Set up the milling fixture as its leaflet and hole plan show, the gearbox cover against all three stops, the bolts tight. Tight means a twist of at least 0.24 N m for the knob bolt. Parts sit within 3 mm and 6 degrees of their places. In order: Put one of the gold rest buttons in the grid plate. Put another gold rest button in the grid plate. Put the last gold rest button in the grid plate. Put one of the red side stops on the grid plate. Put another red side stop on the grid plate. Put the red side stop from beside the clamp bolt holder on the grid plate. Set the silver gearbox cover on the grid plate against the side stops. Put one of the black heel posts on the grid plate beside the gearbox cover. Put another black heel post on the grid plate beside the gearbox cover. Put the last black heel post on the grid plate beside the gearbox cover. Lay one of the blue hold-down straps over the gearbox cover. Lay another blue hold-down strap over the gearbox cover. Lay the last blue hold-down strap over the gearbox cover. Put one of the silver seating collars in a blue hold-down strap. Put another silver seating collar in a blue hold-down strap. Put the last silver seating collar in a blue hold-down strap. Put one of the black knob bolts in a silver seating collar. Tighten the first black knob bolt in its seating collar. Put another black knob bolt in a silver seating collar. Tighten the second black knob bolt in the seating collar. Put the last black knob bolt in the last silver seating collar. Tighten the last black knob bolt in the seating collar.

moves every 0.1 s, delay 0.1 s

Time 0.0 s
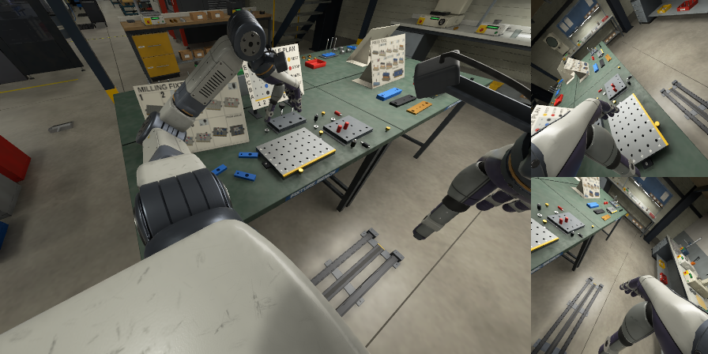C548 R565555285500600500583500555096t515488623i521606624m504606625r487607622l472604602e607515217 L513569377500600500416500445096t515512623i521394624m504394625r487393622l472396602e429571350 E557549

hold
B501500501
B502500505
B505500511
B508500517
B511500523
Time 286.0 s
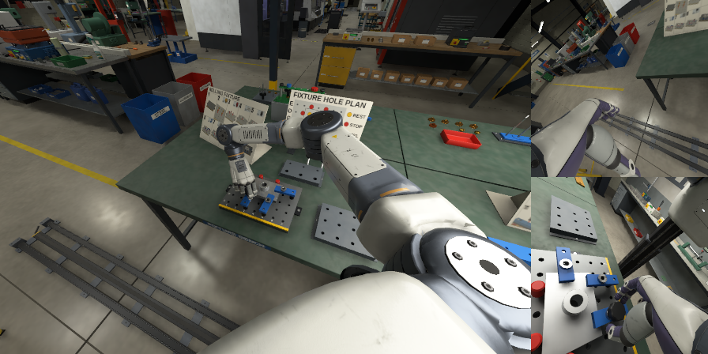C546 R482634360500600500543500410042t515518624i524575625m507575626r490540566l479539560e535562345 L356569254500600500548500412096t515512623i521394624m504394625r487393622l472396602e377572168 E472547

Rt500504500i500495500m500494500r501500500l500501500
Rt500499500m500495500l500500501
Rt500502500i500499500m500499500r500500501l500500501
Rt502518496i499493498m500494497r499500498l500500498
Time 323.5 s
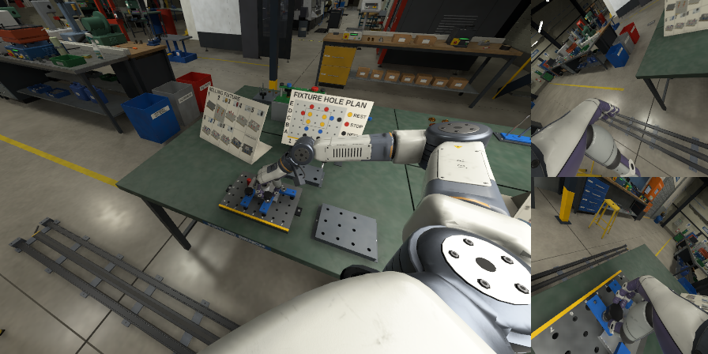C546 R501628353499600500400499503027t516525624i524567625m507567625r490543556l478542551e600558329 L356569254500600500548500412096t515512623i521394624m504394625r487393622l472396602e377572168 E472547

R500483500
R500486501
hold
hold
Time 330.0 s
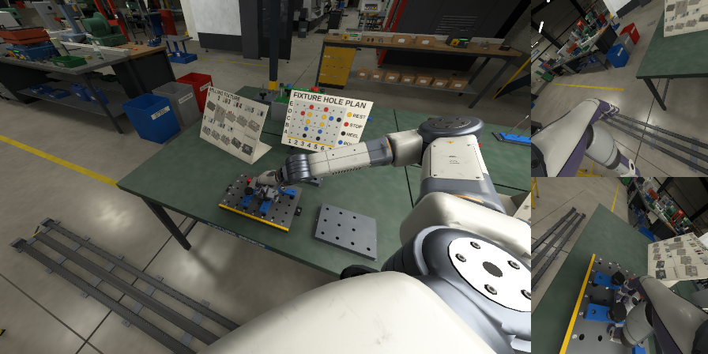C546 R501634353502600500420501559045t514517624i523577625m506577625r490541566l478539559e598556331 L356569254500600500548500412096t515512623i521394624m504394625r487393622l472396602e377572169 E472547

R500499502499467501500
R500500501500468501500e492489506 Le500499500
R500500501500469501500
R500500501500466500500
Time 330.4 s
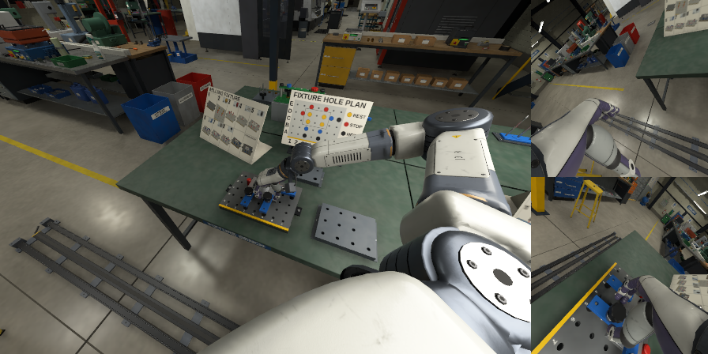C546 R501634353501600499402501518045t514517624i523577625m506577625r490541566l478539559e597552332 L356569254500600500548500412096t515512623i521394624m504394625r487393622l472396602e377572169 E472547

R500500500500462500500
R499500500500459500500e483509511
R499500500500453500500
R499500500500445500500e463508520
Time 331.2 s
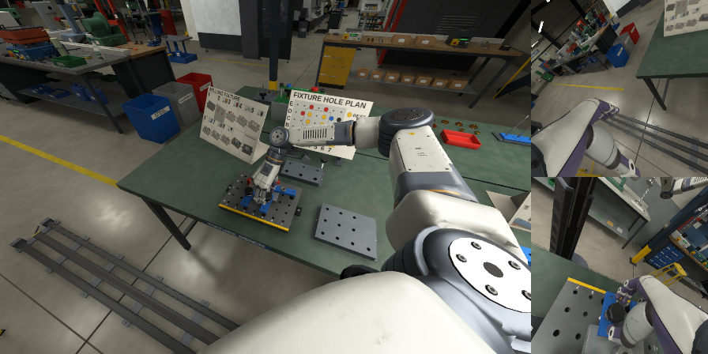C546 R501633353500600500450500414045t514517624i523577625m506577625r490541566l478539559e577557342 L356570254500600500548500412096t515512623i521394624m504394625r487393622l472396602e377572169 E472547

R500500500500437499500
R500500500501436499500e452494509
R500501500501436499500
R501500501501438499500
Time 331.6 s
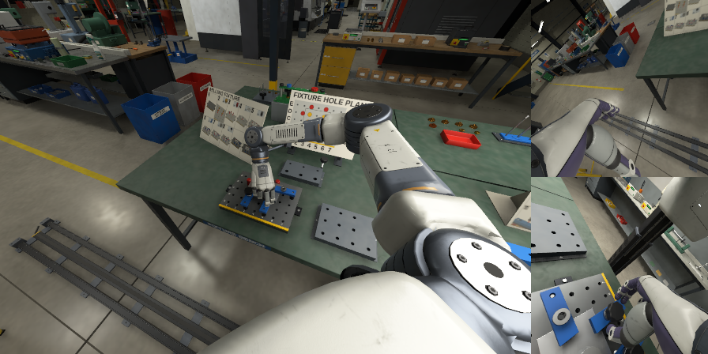C546 R501634353499600500540500408045t514517624i523577625m506577625r490541566l478539559e555556347 L356570254500600500548500412096t515512623i521394624m504394625r487393622l472396602e377572169 E472547

R501500501501454499500e478494502
R501500501501475499500
hold
hold
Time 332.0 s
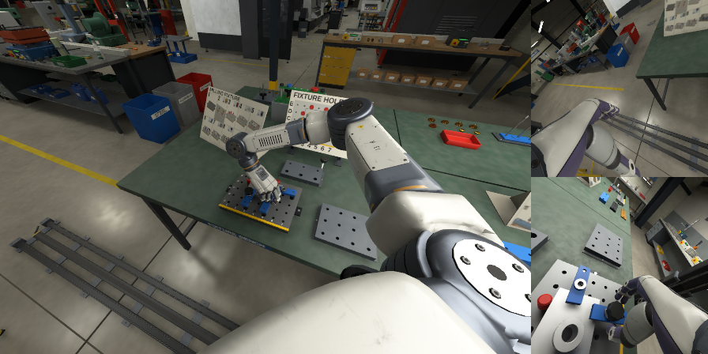C546 R501633353499600500580500440045t514517624i523577625m506577625r490541566l478539559e550554347 L356570254500600500548500412096t515512623i521394624m504394625r487393622l472396602e377572169 E472547

hold
Rt501508500i500492500m500492500
Rt501511500i500489500m500489500
Rt501501500i500499500m500499500
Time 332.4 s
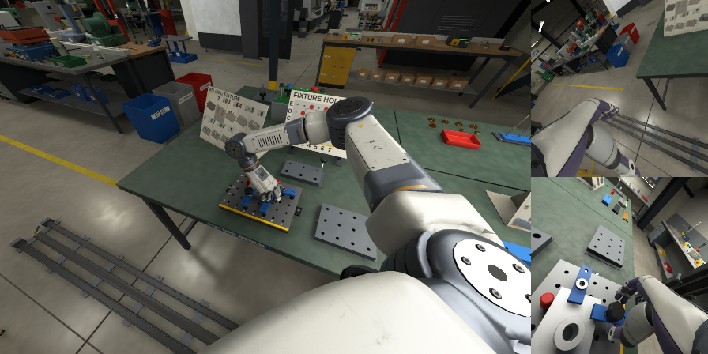C546 R501633353500600500580500440043t515518624i523575625m506575625r490541566l478539559e550554347 L356569254500600500548500412096t515512623i521394624m504394625r487393622l472396602e377572169 E472547

Rt501510498i500496499m500497498r500500499l501500499
Rt502522494i499490497m499492496r500500497l501500497
Rt503536487i498482495m499483494
R500500500500507500500t503533488r500500497
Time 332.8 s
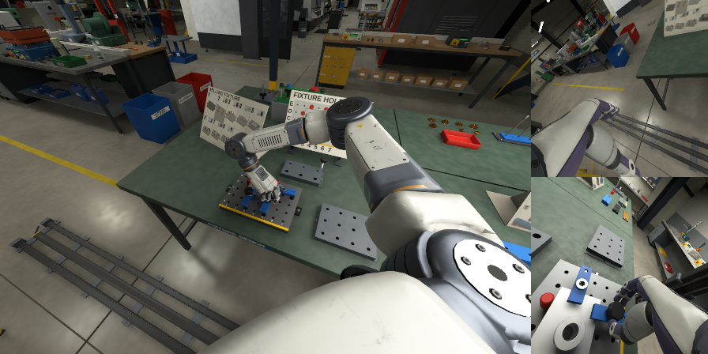C546 R501633353500600500580500440029t515525623i524570625m506569624r490540565l479539558e550554347 L356569254500600500548500412096t515512623i521394624m504394625r487393622l472396602e377572169 E472547

R501500500500527500500i498482495m500485495r500500497l501500498
R501500500500548500500t504532487l501501498e522506498
R501500500500559500500r500500497l500500498
R501500499500562500500t505533487r500500497l500500498e538505495
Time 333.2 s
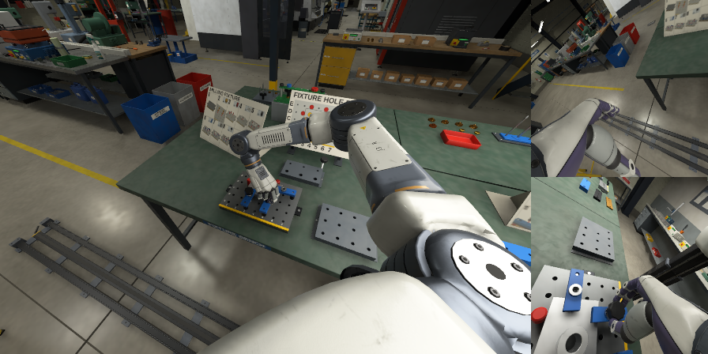C546 R501633353500600500559500419027t514527624i524569625m506567624r490540561l479540555e553556347 L356570254500600500548500412096t515512623i521394624m504394625r487393622l472396602e377572169 E472547

R501500499500562500500
R501500498500562500500t505532488m500486495r500501497l500501498e549501489
R500500498500562500500t505530488i497484495m500488495l500501498
R500500498500563501500t505529489i497486496m500489496e552496482
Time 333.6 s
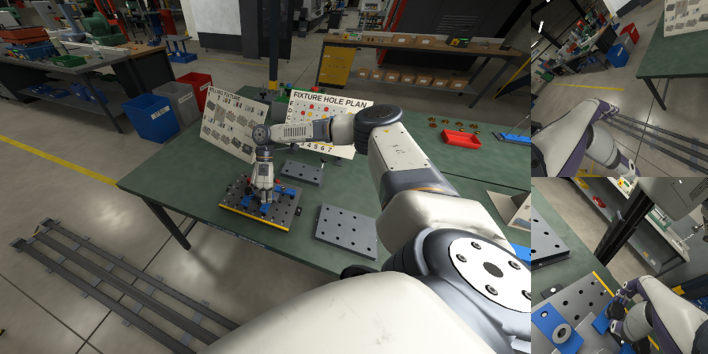C546 R501633353501600501482501402026t514526624i525569625m506567624r490540558l479540553e568557344 L356569254500600500548500412096t515512623i521394624m504394625r487393622l472396602e377572168 E472547

R500500498500562501500t505527490r500501499l500501499
R500500498500560501500t505527491i498487497m499490497l500501499e545490479
R500500498500554501500r500501499
R499500498500547501500r499501499e526485486
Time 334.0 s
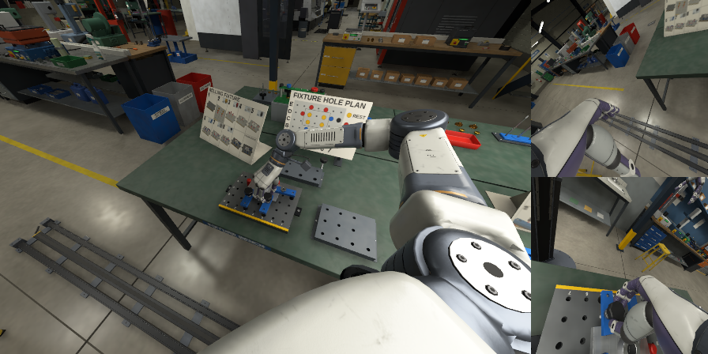C546 R501634354501600500416501445027t514526624i524569625m506567624r490542557l478541551e587556338 L356570254500600500548500412096t515512623i521394624m504394625r487393622l472396602e377572168 E472547

R499500498500542501500t505526491
R499500498500536500500t505525492i498488496m501492497
R498500498500531500500t504524492r500501500e503483497
R498500497500527500500t505526491i498487496m500491497
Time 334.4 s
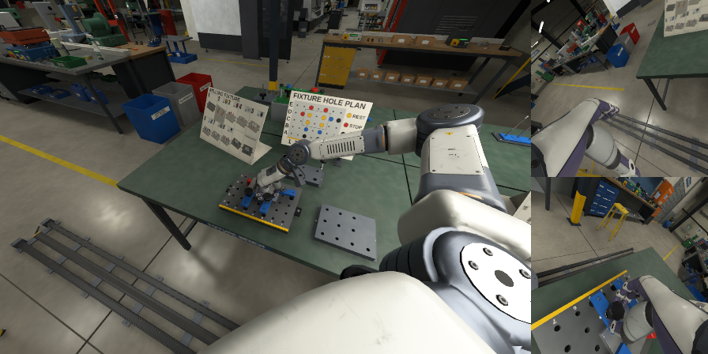C546 R501634354501600499400501504027t515526624i524569625m506567624r490542556l478542551e595549333 L356570254500600500548500412096t515512623i521394624m504394625r487393622l472396602e377573169 E472547

R498500497500527500500t505528490i498486496m500490496
R498500497500529500500t506531488i498485496m500489496
R498500497501531500500t506532488m500488496
R498500498501533500500t507532488
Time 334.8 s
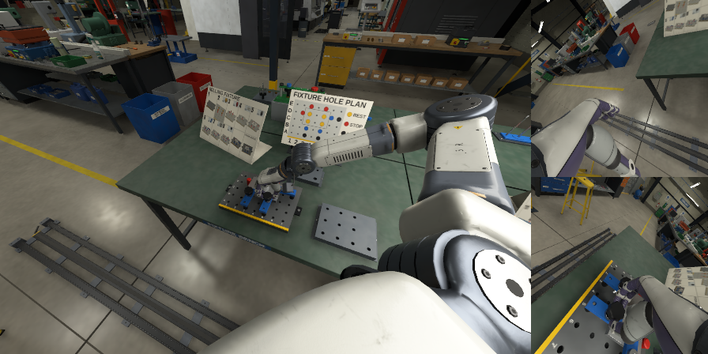C546 R501633353501600499406501535027t514526624i524568625m506567624r490543556l478542551e596547332 L356569254500600500548500412096t515512623i521394624m504394625r487393622l472396602e377572168 E472547

R498500498501537500500t507531488
R497500498500546500500t507530489m500489496e485515510
R497500498500554500500t507529490i497486496e469512519
R497500499501559500500
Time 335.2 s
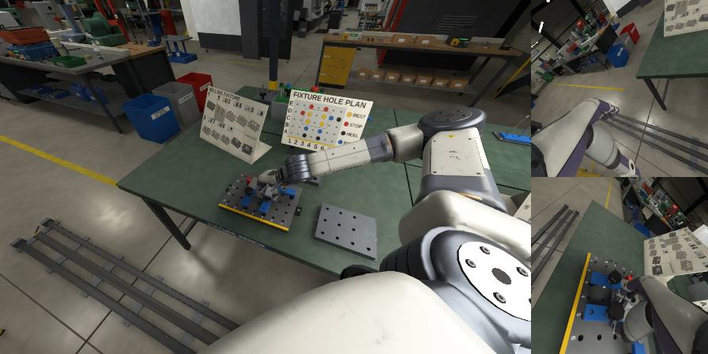C546 R502633353501600499434501575027t514526624i524569625m506567624r490543556l478542551e595554333 L356569254500600500548500412096t515512623i521394624m504394625r487393622l472396602e376572169 E472547

R497500499501560500500t507527490m500490496e448514525
R496500499501562500500i498486496
R496500500500562500500t506526491i499487496e443517519
R497500500500561499500t506528490i499486496m500490496e448516515
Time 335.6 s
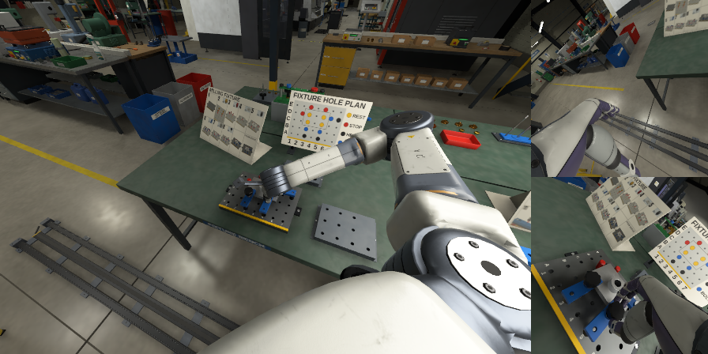C546 R502634353499600499517501599027t515526624i523569625m506567624r490543556l478542551e573561343 L356570254500600500548500412096t515512623i521394624m504394625r487393622l472396602e377573169 E472547

R497500501500557499500t506530489i498485496m500489496
R497500501500537499500
R497500501500517499500
hold
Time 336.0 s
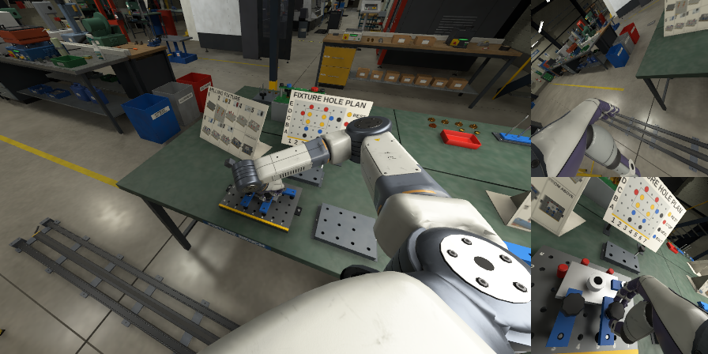C546 R502633353499600500572501570027t514527624i523569625m505567624r490543556l478542551e562565345 L356569254500600500548500412096t515512623i521394624m504394625r487393622l472396602e377572169 E472547

hold
Rt506526491i498485496m500490496
Rt503513497i499493499m500495499
R498501501500496500500t500499500i500501500m500501500
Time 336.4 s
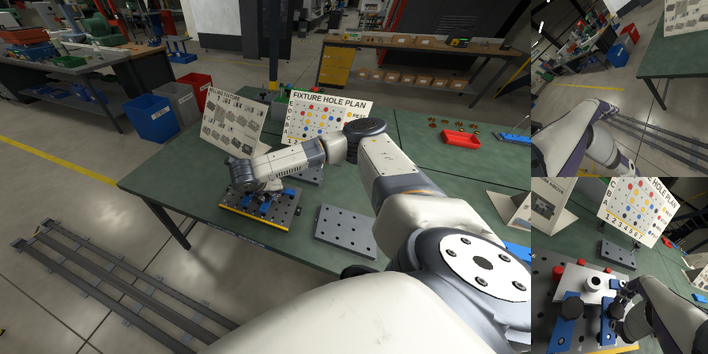C546 R501633353500600500573500569027t515527624i523569625m505567624r490543556l478542551e561565345 L356569254500600500548500412096t515512623i521394624m504394625r487393622l472396602e377572169 E472547

R499501502500477501500t500498500i500502500m500502500
R499501502500456501500t500496500i500504500m500504500e530486495
R499500501500443500500t500491500i500507500m501507500r500499502l500499502
R500500499501440500500t500491500i500505500m501509500r500497504l500499503e547481487
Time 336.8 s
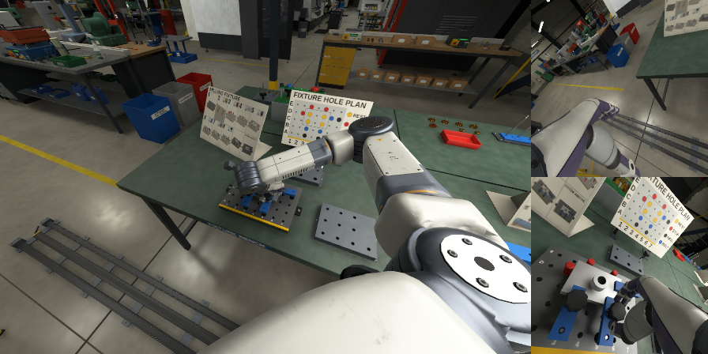C546 R501634353499600499544501590034t515523624i523573625m505571625r490543556l478542551e571561343 L356569254500600500548500412096t515512623i521394624m504394625r487393622l472396602e377572168 E472547

R500500499501438500500t500494500i501502500m501504500r500498507l501498506
R500499499500438501500t500499500r500500504l500499504
R500499499500438500500r500500503l500500503e551486475
R501499500500440501500r500500502l500500502
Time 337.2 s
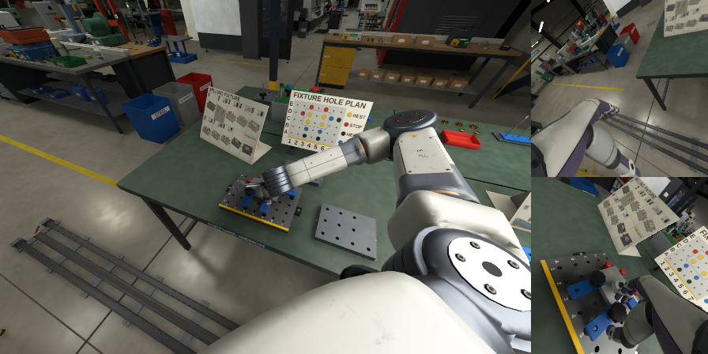C546 R501634353501600499476501597046t514516624i524576626m506577625r490541562l478540556e585557339 L356570254500600500548500412096t515512623i521394624m504394625r487393622l472396602e377572169 E472547

R501500500500447501500e526482484 Le500501500
R500500500500455501500r500500502
R499499500500460501500r500500502l501500501e500474499
R499499501500465501500
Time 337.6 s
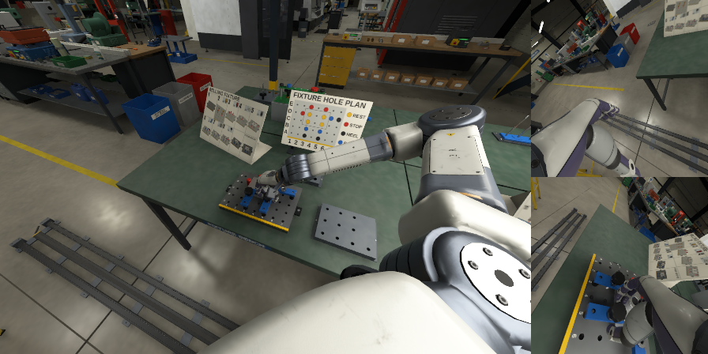C546 R501634353501600499415501553045t515517624i524576626m506576625r490541564l478540558e596549333 L356569254500600500548500412096t515512623i521394624m504394625r487393622l472396602e377572169 E472547

R500499502500471501500
R500500501500475500500l500499501e495491503
R500500501500475500500e500507501
R500500500500474500500e503519500
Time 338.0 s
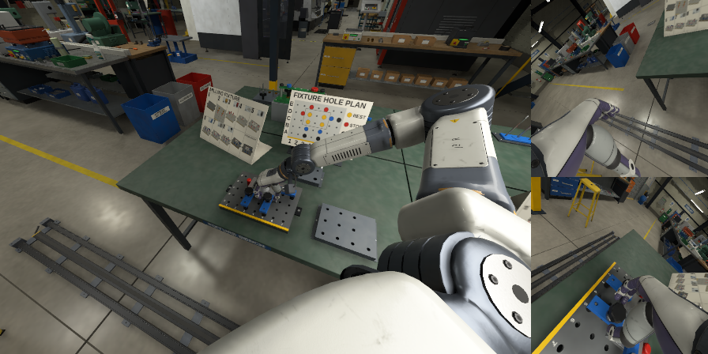C546 R501634353501600500402501521044t515517624i524576626m506576625r490541566l479540559e593543334 L356570254500600500548500412096t515512623i521394624m504394625r487393622l472396602e377572169 E472547

R500500500500469500500e502528501
R500500500500463500500e497532503 Le500501500
R500500500499458501500 Le500498498
R500500500499451501500
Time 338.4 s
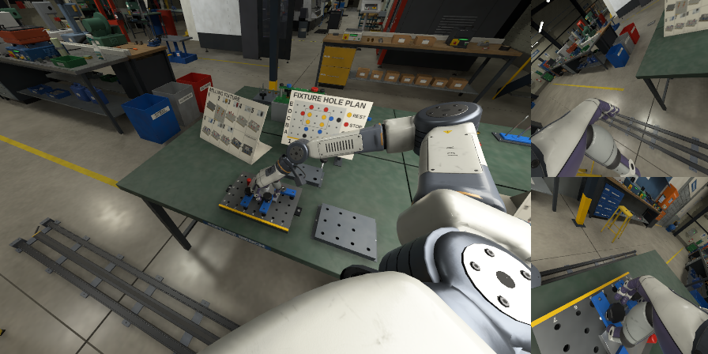C546 R501634353501600500402501482044t515517624i524576626m506576625r490541566l478539559e593552334 L356570254500600500548500412096t515512623i521394624m504394625r487393622l472396602e377572169 E472547

R499500500500444500500
R499500499500440500500
R499500500500439500500
R499500500500439500500e449502518
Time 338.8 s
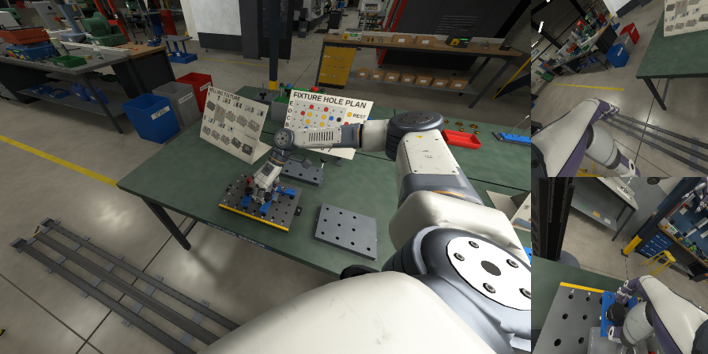C546 R501633353500600500443500417044t515517624i524576626m506576625r490541566l478539559e577559342 L356569254500600500548500412096t515512623i521394624m504394625r487393622l472396602e377571168 E472547

R500500500501439499500
R500500500501439499500e450493512
R501501500501438499500e454491509
R500500501501439499500
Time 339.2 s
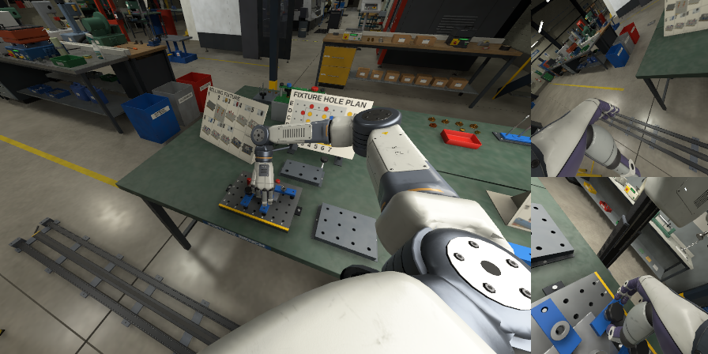C546 R501633353499600500510500400044t515517624i524576626m506576625r490541566l478539559e564559345 L356569254500600500548500412096t515512623i521394624m504394625r487393622l472396602e377571168 E472547

R501500502501443498500e467491504
R500500501501461498500
R500500501501482499500
hold
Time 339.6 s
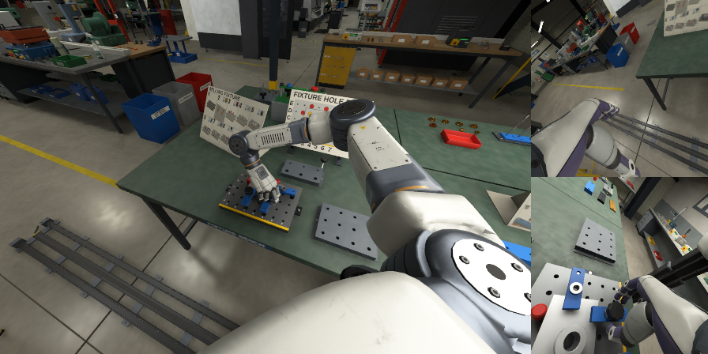C546 R501633353500600499572500431044t515517624i524576626m506576625r490541566l478539559e551555347 L356569254500600500548500412096t515512623i521394624m504394625r487393622l472396602e377571168 E472547

hold
hold
Rt500511501i500489500m500489501
Rt501508499i499495499m500497499
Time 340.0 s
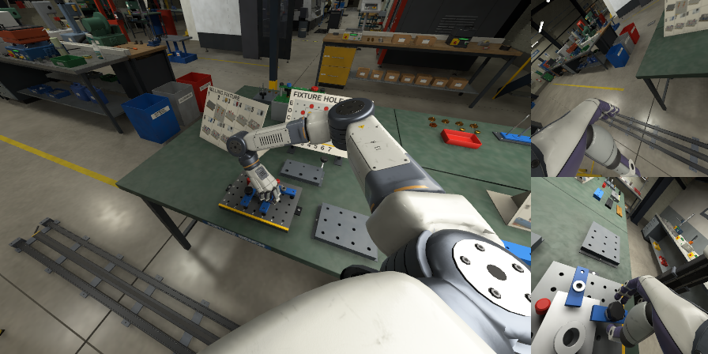C546 R501633353500600500575500434044t515517624i524576626m506576625r490541566l478539559e550555347 L356569254500600500548500412096t515512623i521394624m504394625r487393622l472396602e376571168 E472547

Rt500503500i500496500m500497500
Rt500501500i500499500m500495500
Rt501513498i499491499m500492499r500500499l501501499
Rt503527492i498485496m500486495r500500497l501500497
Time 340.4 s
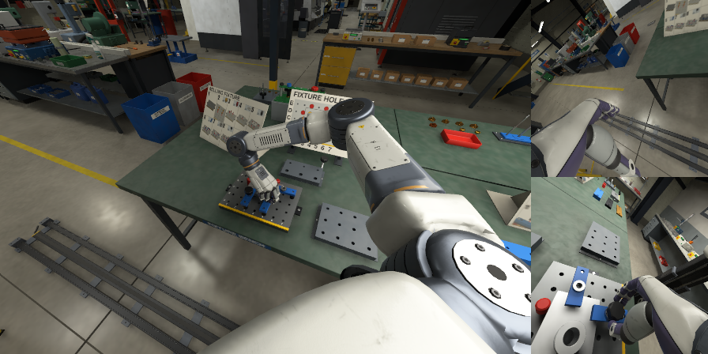C546 R501633353500600500575500434033t515523624i524571626m506571625r490541566l478539559e551555347 L356569254500600500548500412096t515512623i521394624m504394625r487393622l472396602e377571168 E472547

Rt504535486i498481494m499484493
Rr500500497l501500497
R500500501500512500500t504534486i498480494m499483493r500500497l501501497
R501500500500533500500t504533487i497480494
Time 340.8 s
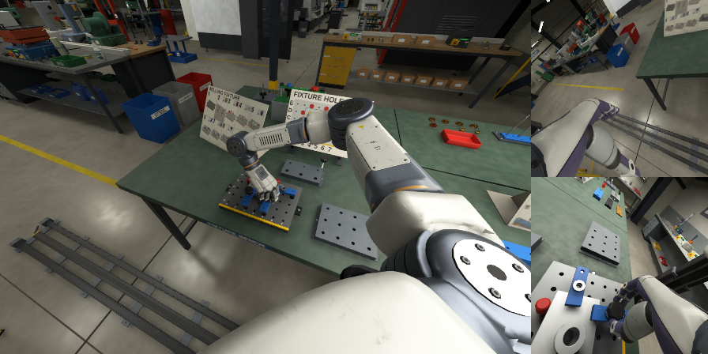C546 R501633353500600500575500433026t515527624i525569625m505567625r490541562l479539556e551555347 L356569254500600500548500412096t515512623i521394624m504394625r487393622l472396602e377571168 E472547

R501500500501553500500t503529489i497482495m500486495r500500497l500500498e528506497
R501500500500560500500t504524492i497485496m500489496r500501497l500500498
R501500500500562500500t504523493i497487497m500491497l500500498e541500493
R501500499500562501500t504519494i497489497m500492497r500501497l500501498
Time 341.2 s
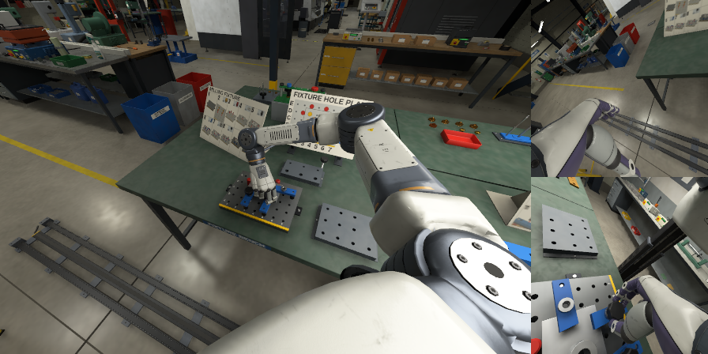C546 R501633353501600501528501404026t513526624i525568626m505566625r490541559l479540554e559557346 L356569254500600500548500412096t515512623i521394624m504394625r487393622l472396602e377571168 E472547

R501500499500562501500t504517496i498490498m501494498
R501500499500562501500t504515496i498491497m501495498r500501498e554498482
R501500499500562500500t504518495i498490497m501494498l500501499
R501500499500562500500t505520495m500493498r499501499
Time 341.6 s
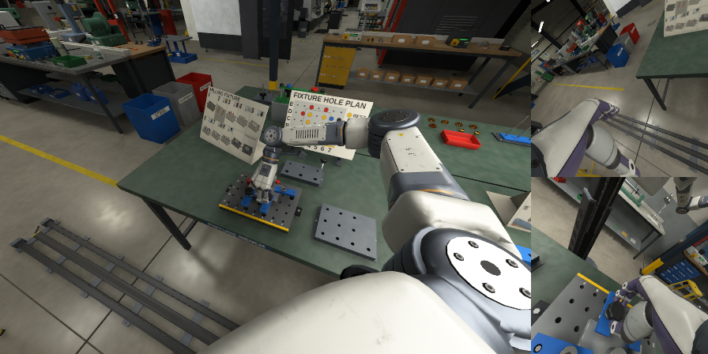C546 R501634353501600501449501414027t513525624i524568626m506566625r490542557l479541552e577558342 L356570254500600500548500412096t515512623i521394624m504394625r487393622l472396602e377572168 E472547

R500500498500558501500t505525493i498487497m500491497e542489479
R500500498500549501500t506528491i498485496m499489496
R500500498500542501500t506529490r500501500e519483488 Le499500501
R500500498500537500500t506527491
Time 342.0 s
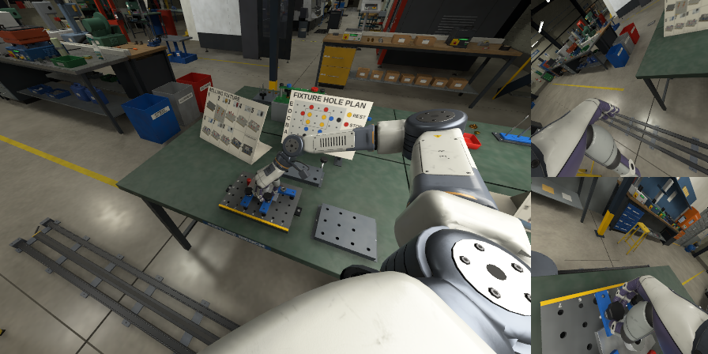C546 R501634354501600500404501472027t513525624i524568625m506566625r490542556l478541551e592554335 L356569254500600500548500412096t515512623i521394624m504394625r487393622l472396602e377572168 E472547

R499500497501533500500t506526492i497486496m500491497e505482496
R499500497500530500500
R499500497500528501500t506523492i498487496m501492497
R499500497500528501500t506522494i498488497m501493498
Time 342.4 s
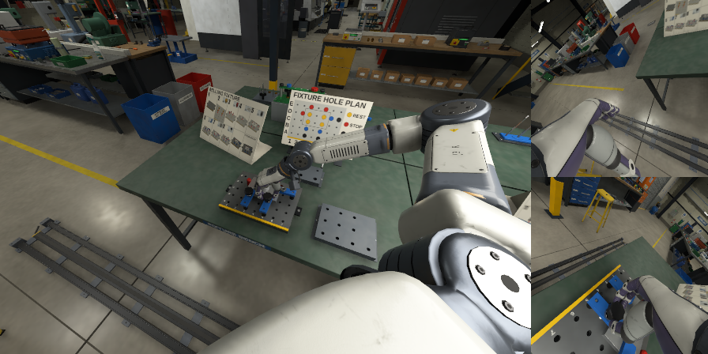C546 R501634354501600500401501516027t513525624i524568625m505566625r490543556l478541551e595548333 L356570254500600500548500412096t515512623i521394624m504394625r487393622l472396602e377572168 E472547

R498500497500531500500t506521494i498489497
R498500497500535500500
R498500497501539500500t506520494e494514504
R498500497501546500500
